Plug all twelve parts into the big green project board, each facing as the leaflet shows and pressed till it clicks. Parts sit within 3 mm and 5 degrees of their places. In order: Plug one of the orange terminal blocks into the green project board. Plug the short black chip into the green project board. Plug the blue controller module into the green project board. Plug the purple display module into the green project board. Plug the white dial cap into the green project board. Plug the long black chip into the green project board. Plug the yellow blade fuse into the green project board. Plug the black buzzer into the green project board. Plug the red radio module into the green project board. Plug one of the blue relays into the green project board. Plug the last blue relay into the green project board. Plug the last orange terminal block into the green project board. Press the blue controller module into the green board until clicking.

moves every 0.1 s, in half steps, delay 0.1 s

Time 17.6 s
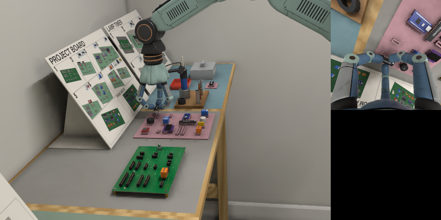C521 R485618565500600500479500402016t500485632i515507633m485507633e558522532

hold
R497492480
R494482458
R492484434
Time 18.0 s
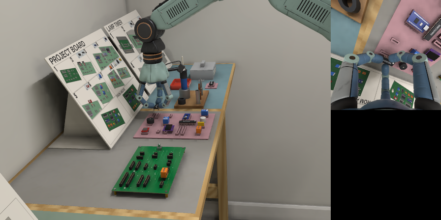C521 R484617562500600500479500402016t500484632i515507633m485507633e558520529

R488490418m507498496
R486494404
R486496398
R486500396499500502500
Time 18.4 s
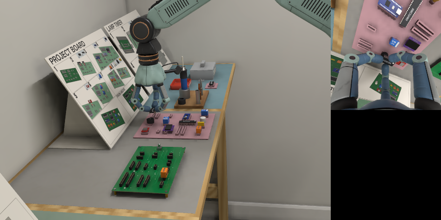C521 R482615547500600500479500402016t500485632i515507633m485507633e558517523

R487504394
R487502396
R485498394
R485496394
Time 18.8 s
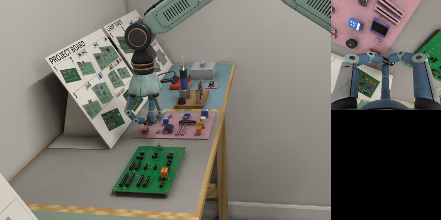C521 R479615521499600500479500402016t500485632i515507633m485507633e557515510

R486498392498500501500i493499496
R486498392
R485498394499498502500
R486502406
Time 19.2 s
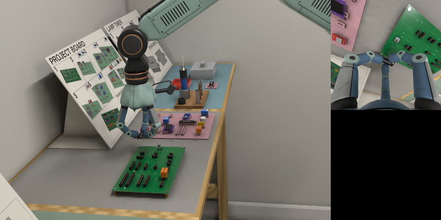C521 R476615500499600500478499402016t500485632i515507633m485507633e556516502

R490508420498500501500
R492512442
R494514462
R498518480
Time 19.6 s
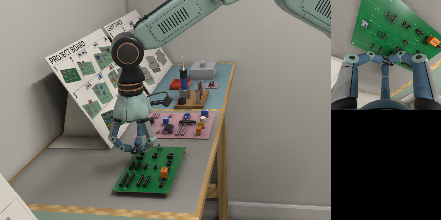C521 R473616482498600499479499402016t500485632i514507633m485507633e554520494

R499520490
R499514498
R500508500
hold
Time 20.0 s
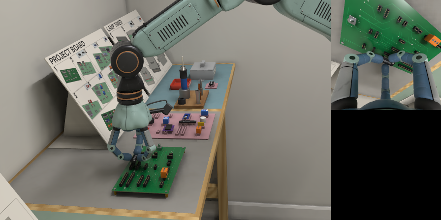C521 R473620480498600499479498402016t500485632i515507633m485507633e553522493

hold
hold
R499500498501500502500
hold
R501502498
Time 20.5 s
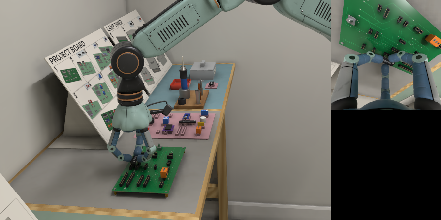C521 R473620479497600499479498402016t500485632i515507633m485507633e553521493

R502506499
hold
R500504500i494498496
hold
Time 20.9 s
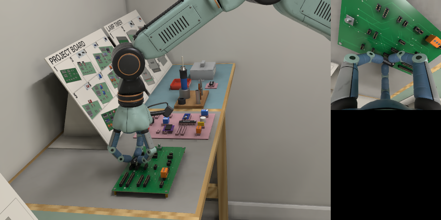C521 R473621479497600499479498402016t500485631i514507633m485506633e553522493

hold
Ri494498497
Ri496499498m506500498
Rt500501500i497499498m504500498
Rt500500499i499500499m501500499
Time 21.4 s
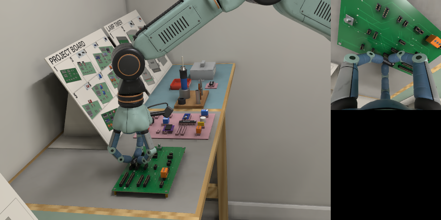C521 R473621479497600499479498402016t500485631i514507633m485506633e553522493

Rt500499500i501501500m499500500
Rt500496500i503502500m497502500
Rt500494500i505503500m495503500
Rt500494501i506504500m495504500
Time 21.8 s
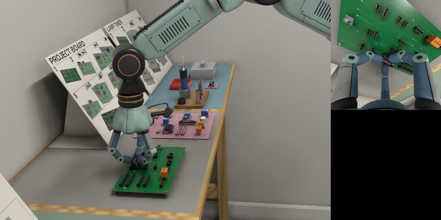C521 R473621479497600499479498402019t500483631i516508633m483507633e553522493

Ri504503500
Rt500498501i502502500m499502500
hold
Rm501501499
R500498500
R500488500
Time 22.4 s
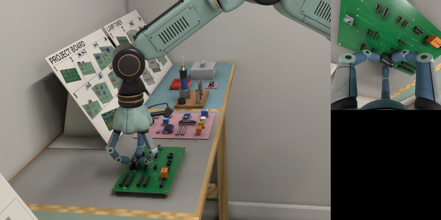C521 R473621479497600499479498402030t500477632i520511633m480511633e553522493

R500478500
R500480500501500498500
R498488501502500493500
hold
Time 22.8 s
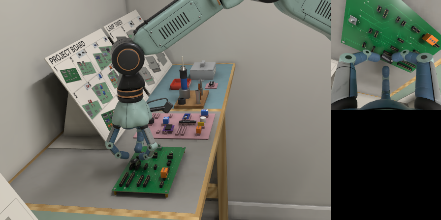C521 R473617479498600499479499402030t500477632i520511633m480511632e554521493

hold
hold
R498500494t500505500i495498500m504498500
R495502491502500499500
